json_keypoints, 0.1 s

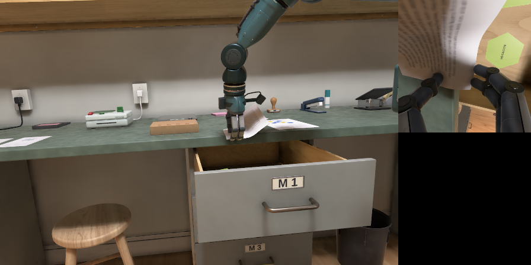R 484 374 191, 25 -2 -97, -96 -10 -25, 35, tips 0 -34 122, 10 18 123, -10 14 123. Camera -228 532 336, 98 -8 -18, -9 -99 -5
{"arm": {"points": [454.0, 376.0, 307.1, 510.7, 376.4, 197.8, 457.2, 371.0, 184.1], "thumb": [0.0, -34.3, 122.1], "index": [9.7, 17.6, 123.4], "middle": [-9.7, 13.5, 123.3]}}

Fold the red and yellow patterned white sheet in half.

{"arm": {"points": [442.3, 376.0, 299.9, 510.2, 376.1, 197.1, 458.3, 370.6, 177.9], "thumb": [0.0, -34.2, 122.2], "index": [9.7, 17.8, 123.5]}}
